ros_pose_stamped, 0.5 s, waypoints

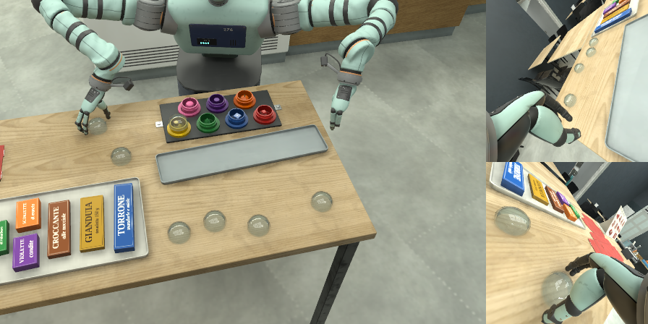R 518 -350 821, 0 0 -100, 77 -64 0, 72, tips 13 -3 104, 18 82 105, 4 82 106. L 597 338 933, 0 0 -100, -97 26 0, 8, tips 13 -25 105, 13 -54 106, 5 -37 62. Base. Camera 1514 69 1822, -65 2 -76, -1 100 3
right_pose: {position: {x: 0.5179, y: -0.3499, z: 0.8210}, orientation: {x: -0.906, y: -0.423, z: 0.000, w: 0.001}}
right_gripper: {position: 0.0724}
right_thumb: {thumb_x: 0.0130, thumb_y: -0.0034, thumb_z: 0.1045}
right_index: {index_x: 0.0179, index_y: 0.0818, index_z: 0.1055}
right_middle: {middle_x: 0.0036, middle_y: 0.0815, middle_z: 0.1056}
left_pose: {position: {x: 0.5966, y: 0.3376, z: 0.9327}, orientation: {x: -0.609, y: 0.793, z: -0.002, w: 0.000}}
left_gripper: {position: 0.0080}
left_thumb: {thumb_x: 0.0130, thumb_y: -0.0247, thumb_z: 0.1047}
left_index: {index_x: 0.0129, index_y: -0.0541, index_z: 0.1057}
left_middle: {middle_x: 0.0051, middle_y: -0.0366, middle_z: 0.0622}
base: {forward: 0.0000, left: 0.0000, turn_left: 0.000}

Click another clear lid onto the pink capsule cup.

right_pose: {position: {x: 0.5179, y: -0.3498, z: 0.8156}, orientation: {x: -0.906, y: -0.423, z: 0.000, w: 0.001}}
right_gripper: {position: 0.0695}
right_thumb: {thumb_x: 0.0130, thumb_y: -0.0004, thumb_z: 0.1045}
right_index: {index_x: 0.0179, index_y: 0.0792, index_z: 0.1055}
right_middle: {middle_x: 0.0036, middle_y: 0.0791, middle_z: 0.1056}
left_pose: {position: {x: 0.5963, y: 0.3375, z: 0.9330}, orientation: {x: -0.609, y: 0.793, z: -0.002, w: 0.000}}
left_gripper: {position: 0.0085}
left_thumb: {thumb_x: 0.0129, thumb_y: -0.0246, thumb_z: 0.1047}
left_index: {index_x: 0.0126, index_y: -0.0544, index_z: 0.1056}
left_middle: {middle_x: 0.0051, middle_y: -0.0367, middle_z: 0.0619}
